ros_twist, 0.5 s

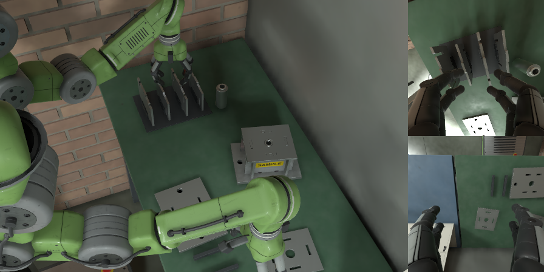R 458 -323 241, 0 1 -100, 0 100 1, 126, tips 18 -74 147, 18 74 147, -18 74 147, -18 -74 147. L 508 321 148, -1 -1 -100, 95 -32 -1, 54, tips 18 40 147, 18 -30 147, -18 -30 147, -18 30 147. Base. Camera 184 -658 1223, 24 55 -80, 92 -39 1

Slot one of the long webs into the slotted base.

right_twist: {linear: {x: 0.000, y: -0.003, z: 0.001}, angular: {x: 0.00, y: 0.00, z: 0.00}}
right_gripper: {position: 0.126}
right_thumb: {thumb_x: 0.000, thumb_y: 0.000, thumb_z: 0.000}
right_index: {index_x: 0.000, index_y: 0.000, index_z: 0.000}
right_middle: {middle_x: 0.000, middle_y: 0.000, middle_z: 0.000}
right_ring: {ring_x: 0.000, ring_y: 0.000, ring_z: 0.000}
left_twist: {linear: {x: 0.038, y: 0.061, z: -0.022}, angular: {x: 0.00, y: 0.00, z: 0.51}}
left_gripper: {position: 0.025}
left_thumb: {thumb_x: 0.000, thumb_y: -0.024, thumb_z: -0.002}
left_index: {index_x: 0.000, index_y: 0.014, index_z: -0.002}
left_middle: {middle_x: 0.000, middle_y: 0.015, middle_z: -0.002}
left_ring: {ring_x: 0.000, ring_y: -0.014, ring_z: -0.002}
cmd_vel: {linear: {x: 0.000, y: 0.000}, angular: {z: 0.000}}
